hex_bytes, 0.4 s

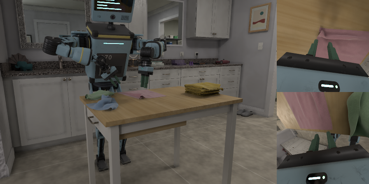R -158 187 1356, 51 82 27, -73 57 -38, 26. L 33 176 1166, -11 99 -6, -46 0 89, 33. Base. Camera 1017, 0 18 98, 100 1 0

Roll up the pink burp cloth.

800800800800800800C376488376F78059F67FEA2C800800800
